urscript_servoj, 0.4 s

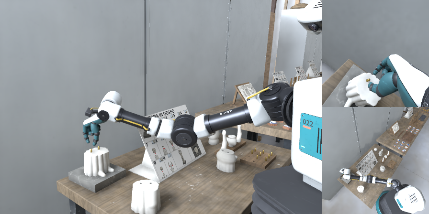R joints 58 39 51 4 -72 31, 576 -665 181, 4 -5 -100, 57 -82 7, 13, tips 15 27 124, 16 67 125, 7 44 68, -10 41 61, -22 40 56. Torso joints 256. Base. Camera 679 437 585, -35 -91 -22, -93 36 1
servoj([1.0076, 0.6808, 0.8971, 0.0650, -1.2607, 0.5420])
rq_move(219)
set_thumb([0.015, 0.027, 0.124])
set_index([0.016, 0.067, 0.125])
set_middle([0.007, 0.044, 0.068])
set_ring([-0.010, 0.041, 0.061])
set_little([-0.022, 0.040, 0.056])
set_torso([0.256])
set_base([0.000, 0.000, 0.0000])

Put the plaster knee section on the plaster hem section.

servoj([0.7662, 0.6236, 1.3414, -0.0256, -1.5353, 0.7149])
rq_move(220)
set_index([0.016, 0.066, 0.125])
set_middle([0.006, 0.043, 0.073])
set_ring([-0.010, 0.041, 0.065])
set_little([-0.021, 0.039, 0.058])
set_base([0.000, 0.000, 0.0002])
